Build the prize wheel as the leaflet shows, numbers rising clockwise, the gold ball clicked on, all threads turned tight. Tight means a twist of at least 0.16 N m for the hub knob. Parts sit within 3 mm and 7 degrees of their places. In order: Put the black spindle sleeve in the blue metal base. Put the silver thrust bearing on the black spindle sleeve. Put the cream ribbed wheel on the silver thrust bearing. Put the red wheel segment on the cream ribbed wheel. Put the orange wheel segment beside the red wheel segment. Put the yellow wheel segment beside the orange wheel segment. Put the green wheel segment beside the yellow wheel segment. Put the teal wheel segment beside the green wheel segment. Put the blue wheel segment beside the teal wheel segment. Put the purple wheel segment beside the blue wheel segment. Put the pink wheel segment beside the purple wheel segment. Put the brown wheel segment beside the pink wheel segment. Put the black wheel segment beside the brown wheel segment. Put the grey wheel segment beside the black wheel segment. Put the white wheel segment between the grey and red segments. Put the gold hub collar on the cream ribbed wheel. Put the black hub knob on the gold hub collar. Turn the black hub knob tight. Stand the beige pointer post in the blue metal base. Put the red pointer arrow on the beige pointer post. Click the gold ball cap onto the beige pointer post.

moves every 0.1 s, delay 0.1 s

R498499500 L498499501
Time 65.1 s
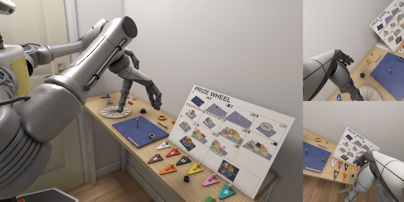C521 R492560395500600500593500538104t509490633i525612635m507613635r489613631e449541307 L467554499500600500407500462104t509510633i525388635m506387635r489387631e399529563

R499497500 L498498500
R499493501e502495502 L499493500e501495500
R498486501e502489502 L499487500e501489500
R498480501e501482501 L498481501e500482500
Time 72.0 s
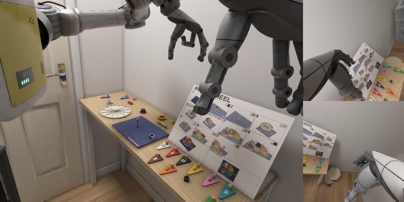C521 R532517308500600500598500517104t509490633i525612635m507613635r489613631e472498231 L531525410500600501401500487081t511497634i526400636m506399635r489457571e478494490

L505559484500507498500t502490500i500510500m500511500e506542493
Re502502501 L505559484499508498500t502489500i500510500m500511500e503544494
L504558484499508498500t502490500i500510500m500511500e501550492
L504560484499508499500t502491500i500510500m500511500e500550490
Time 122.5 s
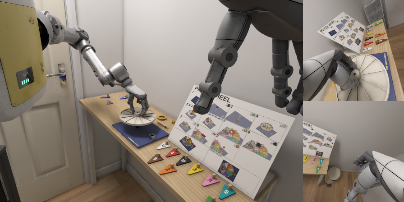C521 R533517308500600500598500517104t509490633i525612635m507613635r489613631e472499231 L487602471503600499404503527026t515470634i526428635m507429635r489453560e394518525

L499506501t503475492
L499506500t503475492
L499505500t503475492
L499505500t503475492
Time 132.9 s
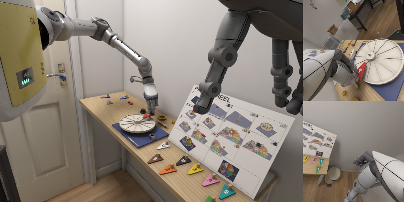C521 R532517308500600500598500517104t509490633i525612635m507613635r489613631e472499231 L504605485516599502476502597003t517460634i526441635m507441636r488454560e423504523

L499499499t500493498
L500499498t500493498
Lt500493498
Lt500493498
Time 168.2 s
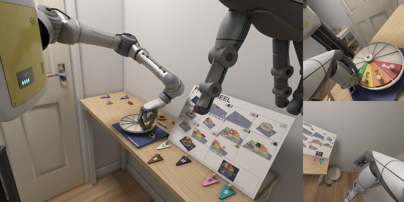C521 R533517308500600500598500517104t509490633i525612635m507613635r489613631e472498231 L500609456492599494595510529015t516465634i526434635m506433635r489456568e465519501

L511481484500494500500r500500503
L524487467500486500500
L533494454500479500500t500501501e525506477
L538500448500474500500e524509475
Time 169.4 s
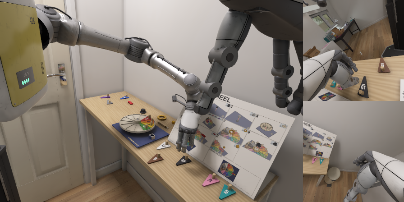C521 R533517308500600500598500517104t509490633i525612635m507613635r489613631e472498231 L539606405498600492521509597016t516466635i526434635m506433635r489456571e483524478

L553503460499466498500e523496461
L554503460500469498500
L549502464500474498500
L541502470500480498500
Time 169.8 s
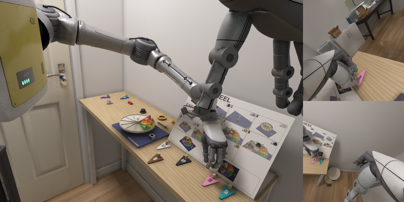C521 R533517308500600500598500517104t509490633i525612635m507613635r489613631e472498231 L561608387501600492473508596016t516466635i526434635m506433635r489456571e491522462

L529501479500487498500
L518500488500493498500
L509500495500496498500
hold
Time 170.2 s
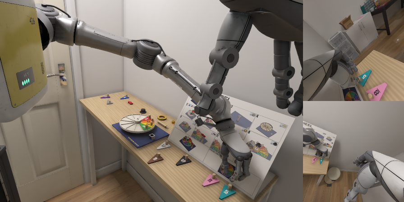C521 R533517308500600500598500517104t509490633i525612635m507613635r489613631e472498231 L574609376503600492454509588016t516466635i526433635m506433635r489456571e495524445

hold
L498499501
hold
hold
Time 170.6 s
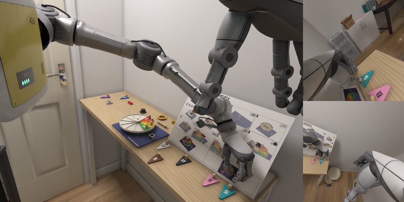C521 R533517308500600500598500517104t509490633i525612635m507613635r489613631e472498231 L575609376504600492453509588016t516466635i526433635m506433635r489456571e495524445

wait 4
L497498501
hold
hold
L498498501
hold
L498500501
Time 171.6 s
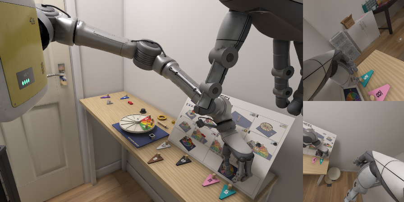C521 R533517308500600500598500517104t509490633i525612635m507613635r489613631e472498231 L575609376504600492453509588016t516466635i526433635m506433635r489456571e495523445

L498507500
L498515500
L497520501e499518484
L498520501t501497500m500502500
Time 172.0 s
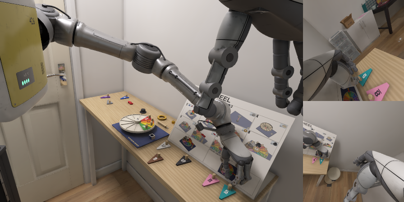C521 R533517308500600500598500517104t509490633i525612635m507613635r489613631e472498231 L575614376504600492453509588016t516466635i526433635m506433635r489456571e495527444

L498516501t501494500i500504501m500505500
L498511500t501494500
Lt501494500i500505500m500505500
Lt501495500i500506500m500505500
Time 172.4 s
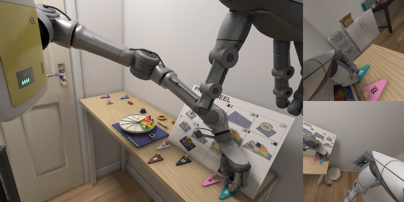C521 R533517308500600500598500517104t509490633i525612635m507613635r489613631e472498231 L575620376504600492453509588007t517460635i526437636m506438635r489456571e493532440

L498498501501501500500t500499500i500507500m500505500
Lt500496499i499502499m500501499
L497498500500500500500t501492497i498503498m500502498r500500498
Lt502486495i498503497m500503497r500500497
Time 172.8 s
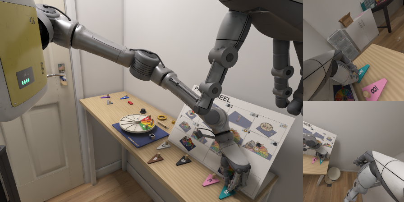C521 R533517308500600500598500517104t509490633i525612635m507613635r489613631e472498231 L575620376504600493453508588004t517460635i526440636m506440636r489456571e493533439

L498498501t501487495i499505497m500505497r500500497
Lt501489496i499507497r500500497
Lt501491497r500500497
Lt500491497r500500497
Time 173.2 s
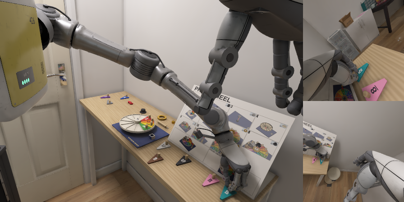C521 R533517308500600500598500517104t509490633i525612635m507613635r489613631e472498231 L575620376504600492453509588002t517457634i526439635m507440635r489456567e493533439

L498494500t500490497r500500497
L497488501t500490497i498506498m500505498r500499497
L497477502500501500500t500490496r500499497
L494466504500503500500t500490496r500499497
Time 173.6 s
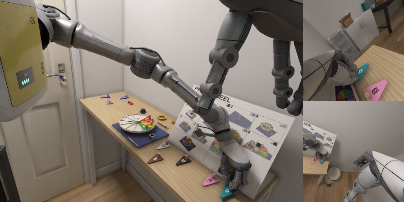C521 R533517308500600500598500517104t509490633i525612635m507613635r489613631e472498231 L575618376504600492453508588002t517457634i526439635m507440635r489456563e494531440

L486455511500506500500t500490497r500499498e501467532
L475451521500509500500t500490497e497462544
L463462532499511500500t500490497r500498499e488470553
L454480541499512501500t500490496
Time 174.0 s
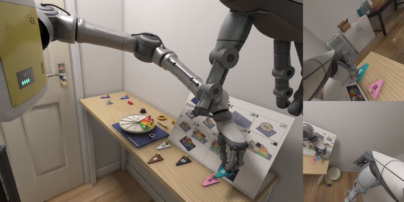C521 R533517308500600500598500517104t509490633i525612635m507613635r489613631e472498231 L566599384504600492464509593002t517457634i526439635m507440635r489454561e493514460

L449494545500513501500t500490496
L448500546500514501500t500490497e470503550
L447503545500515501500t500490497e469504545
L447502545500516501500t500490497e468505541
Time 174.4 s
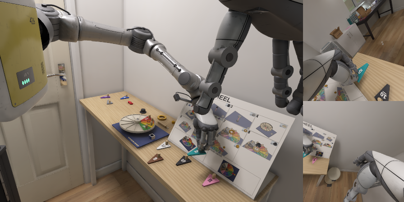C521 R533517308500600500598500517104t509490633i525612635m507613635r489613631e472498231 L549598401503600492480509598002t517457634i526439635m507440635r489453560e485512478

L447502545500516502500t500490496e465508538
L447503546500517502500t500490496e464507535
L448503547500518501500t500490497e465504531
L449503547499518501500t500490497e467501527
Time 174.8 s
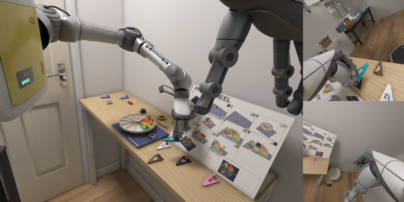C521 R532517308500600500598500517104t509490633i525612635m507613635r489613631e472498230 L529599421501600492502508600002t517457634i526439635m507440635r489453560e471513496

L449502547500518502500t500490497e468499524
L450502547500518502500t500490496e468497522
L451501548500519501500t500490496e470495519
L452500549500519501500t500490497e471492517
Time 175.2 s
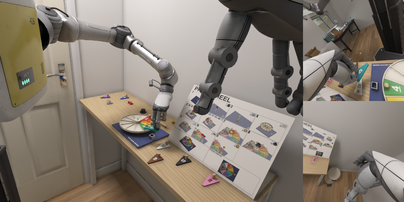C521 R533517308500600500598500517104t509490633i525612635m507613635r489613631e472499231 L509600441498600492527508596002t517457634i526439635m507440635r489453560e457512508

L453499550500518501500t500490497
L454498552500518501500t500490497
L455497552500518501500t500490497
L455497552501518501500t500490497e474487510
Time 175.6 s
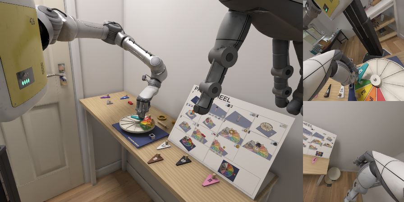C521 R533517308500600500598500517104t509490633i525612635m507613635r489613631e472499231 L491599463497600492551508585002t517457634i526439635m507440635r489453560e443508517

L455498552501517502500t500490496
L456497553501516501500t500490496
L456497552500515501500t500490496
L455497553500515501500t500490497
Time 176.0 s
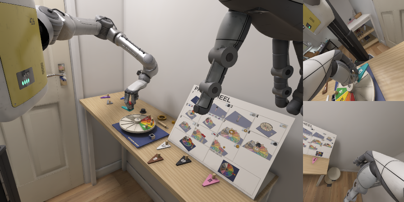C521 R533517308500600500598500517104t509490633i525612635m507613635r489613631e472499231 L475598485495600494570508571002t517457634i526439635m507440635r489453560e431502522

L455499552501514501500t500490497e477488504
L457503551501513501500t499490497
L461517546501512501500t499490497
L467533539501511501500t499490497
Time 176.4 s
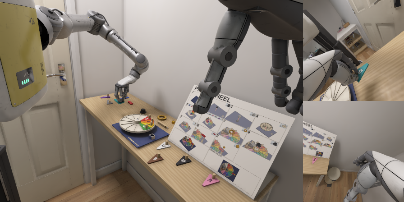C521 R532517308500600500598500517104t509490633i525612635m507613635r489613631e472499231 L456600509493600495583509555002t517458634i526439635m507440635r489453560e417497524

L479541525501509500500t499490497
L489540512501506500500t499490496
L495532504501503500500t499490496
L498522500t499490496
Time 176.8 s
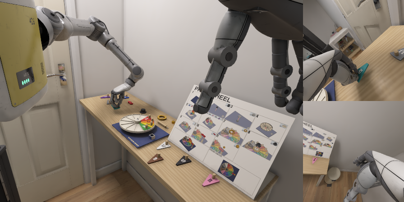C521 R533517308500600500598500517104t509490633i525612635m507613635r489613631e472499231 L451616517492600496588509548002t517457634i526439635m507440635r489453560e419506524

L499512499t499490497
L499506499t499493498i499505499m500503499
Lt500497500i500502500m500501500
Lt500500499i500499500m500499500
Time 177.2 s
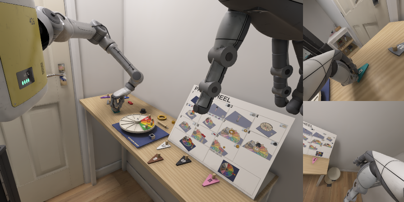C521 R532517308500600500598500517104t509490633i525612635m507613635r489613631e472499231 L451620517492600496588508547002t517458634i526439636m507440635r489453560e420509524

Lt500500499
Lt500501499i500499499m500499499
L499495499t500501500i500499500m500499500
L499491499t500503500i500497500m500497500
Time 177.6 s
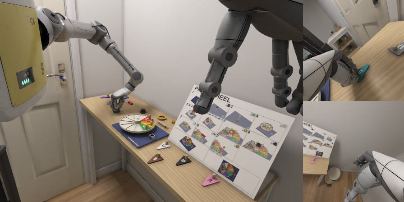C521 R533517308500600500598500517104t509490633i525612635m507613635r489613631e472499231 L451619517493600496588508547006t517460634i526437635m507438635r489453560e420508524

L499485500t499506500i499495500m500494500r500501503
L500482500m500495500r500503506e498487501
L500487499i500499500r500503507
L499495499m500500501r500502507
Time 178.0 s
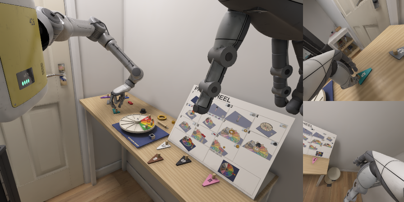C521 R532517308500600500598500517104t509490633i525612635m507613635r489613631e473499231 L451614517493600496588508547017t516465634i526432635m507433635r489456566e419504524

Li500501500
L499499500t500500501r500500503
hold
Lr500500501
L500499499
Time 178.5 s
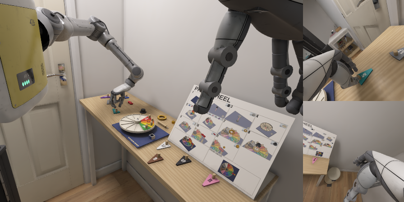C521 R532517308500600500598500517104t509490633i525612635m507613635r489613631e473499231 L451613517493600496588508547016t516466635i526433635m507433636r489456571e419504524

L500500498
L500500498
hold
hold
L499495499
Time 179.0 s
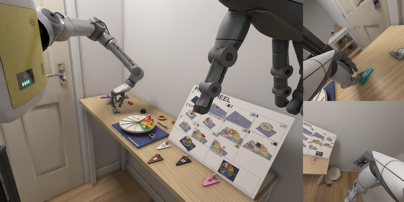C521 R533517308500600500598500517104t509490633i525612635m507613635r489613631e473499231 L451614516493600496588508547016t516465635i526433635m507433636r489457571e419504524

L499491500500498500500
L499491500500487500500
L499494500500474500500
L499496500500465500500
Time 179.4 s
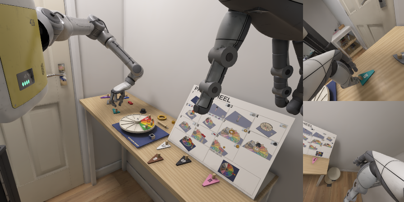C521 R533517308500600500598500517104t509490633i525612635m507613635r489613631e473499231 L451611516493600495578508563016t516465635i526433635m507433636r489457571e416502525

L499497500499463500500
L498497500499462500500
L499497500500462499500e484488500
L498497500500462499500
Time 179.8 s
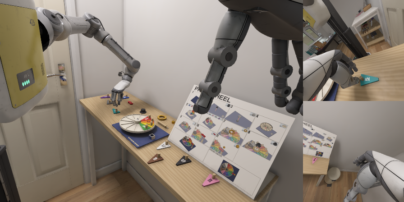C521 R532517308500600500598500517104t509490633i525612635m507613635r489613631e472499231 L451610516496600492534508594016t516465635i526433635m507433636r489457571e410499525

L498496500500463499500
L498497499499462499500
L498497499499462499500
L498498499500463499500
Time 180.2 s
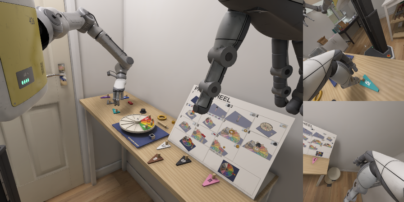C521 R532517308500600500598500517104t509490633i525612635m507613635r489613631e472499231 L451609516501600491488509599016t516465635i526433635m507433636r489457571e403495525

L498499500500464500500
L498499499500471500500
L498500499500478499500e481500498
L498500499500484499500
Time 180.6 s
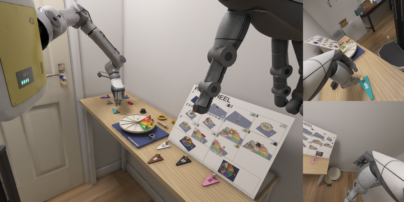C521 R532517308500600500598500517104t509490633i525612635m507613635r489613631e472499231 L451609516504600493446508583016t516465635i526433635m507433636r489457571e396489525

L497501499500488499500
L499500499500492499500e486503498
hold
hold
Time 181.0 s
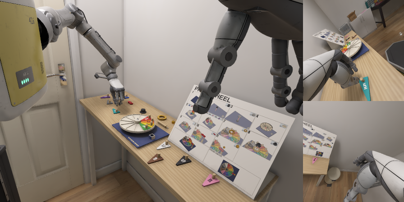C521 R532517308500600500598500517104t509490633i525612635m507613635r489613631e472499231 L450610516505600493433509574016t516465635i526433635m507433636r489457571e389490524

hold
L499499499
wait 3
L497507499
L496515498e494518501
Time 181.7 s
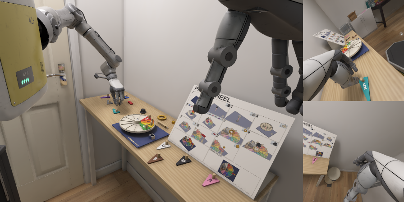C521 R532517308500600500598500517104t509490633i525612635m507613635r489613631e472499231 L451609516506600493433509574016t516465635i526433635m507433636r489457571e389490524

L497521498e493524501
L498521500t500497500i500502500m500502500e494526501
L500517499t501494500i500505500m500506500e497519500
L499511499i500505500e497514500
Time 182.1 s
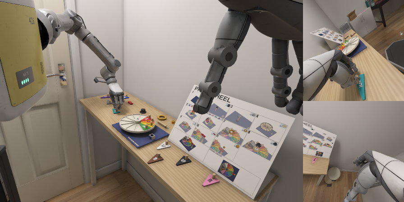C521 R532517308500600500598500517104t509490633i525612635m507613635r489613631e472499231 L450617516506600493433509574015t516465635i526434635m507434636r489457571e386498525

L499504499t501494500i500505500m500506500e498507500
Lt501495500i500505500m500506500e498504500
L499499499t500497499i500501499m500502499
Lt501493497i499503498m500503497r500500499
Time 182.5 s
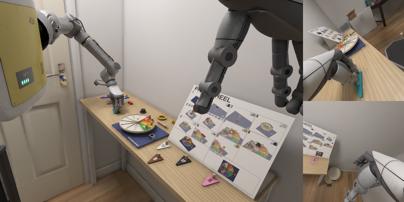C521 R532517308500600500598500517104t509490633i525612635m507613635r489613631e472499231 L450620516506600493433509574004t517460635i526439636m507440636r489457571e385502525

Lt501488495i499504498m500504496r500500497
Lt501489496m500505497
Lt501490497i499505499r500500497
L499495499t500494498i499504499m499504499r500500497
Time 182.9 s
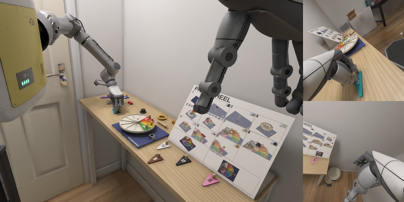C521 R532517308500600500598500517104t509490633i525612635m507613635r489613631e473499231 L450621516506600493433509574002t517458634i526439635m507440635r489456569e385502525

L499490499t500494498r500500497e496495499
L500480499500501500500t500494498r500500497e494487498
L501470496499502499500t500493498r500499497e492481497
L506458489499504499500e493472496
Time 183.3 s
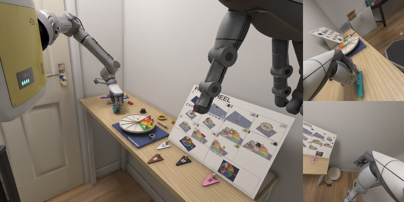C521 R532517308500600500598500517104t509490633i525612635m507613635r489613631e473499231 L450617516506600493434509574003t517458634i526439636m506440635r489456565e384499524

L513453478498506499500t500492497r500499498e496472496
L523461465497508498500t500491497i498505498r500499498e500485498
L530477454496509498500t500490497m500504498
L534490448495510498500t500490497i498506498r500499498
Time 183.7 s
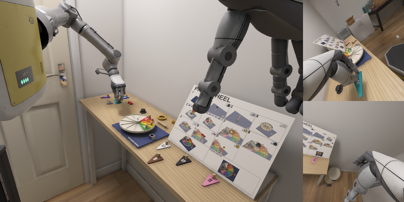C521 R532517308500600500598500517104t509490633i525612635m507613635r489613631e472499231 L456599505507599490441512580002t517458634i526439635m506440635r489455562e383490523

L535496447495511498500t500490497r499499499
L535499446495511498500t500490497
L536499446496511498500t500490497e522543505
L535499446496510498500t500490497e529544502
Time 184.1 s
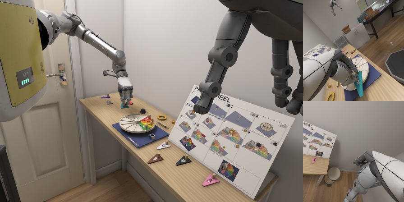C521 R533517308500600500598500517104t509490633i525612635m507613635r489613631e473499231 L469597485506598483453518586002t517458634i525439636m506441635r489454560e386502525

L536499446496509498500t500490496e533544500
L535501447496509498500t500490496e537544497
L533504449496508498500t500491496
L525507460497505499500t499491497
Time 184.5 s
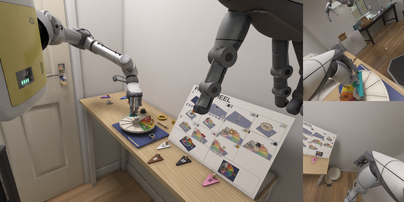C521 R532517308500600500598500517104t509490633i525612635m507613635r489613631e472499231 L483598461505597477466523591002t517458634i525439636m506441635r488454560e400521524

L516512474498502499500t499491497
L507513488499501499500t499491497
L501512496t499490497
L498508500t499494498i499504498m501502499
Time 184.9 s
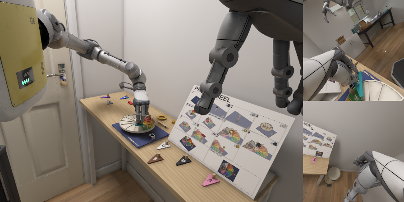C521 R533517308500600500598500517104t509490633i525612635m507613635r489613631e472498231 L490603448504596473471526592002t517458634i525439636m506441635r488454560e409533521

L498504500t499494498
L499501500t498494498
Lt498493498m500502499
Lt498493498
